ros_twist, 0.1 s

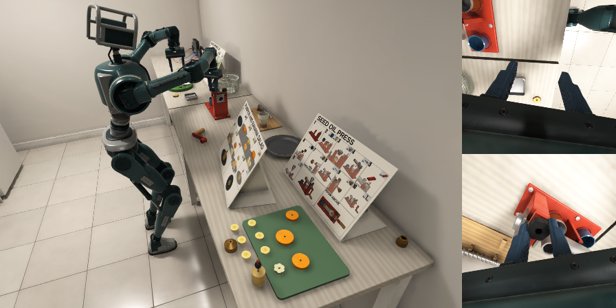R 513 25 186, 0 0 -100, -67 75 0, 28. L 345 186 289, 0 0 -100, -98 20 0, 62. Base. Camera 82 -1529 785, 26 79 -55, 94 -35 -5

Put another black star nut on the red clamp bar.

right_twist: {linear: {x: -0.002, y: 0.001, z: -0.014}, angular: {x: 0.00, y: 0.00, z: 0.00}}
right_gripper: {position: 0.022}
left_twist: {linear: {x: 0.000, y: 0.000, z: 0.000}, angular: {x: 0.00, y: 0.00, z: 0.00}}
left_gripper: {position: 0.062}
cmd_vel: {linear: {x: 0.000, y: 0.000}, angular: {z: 0.00}}
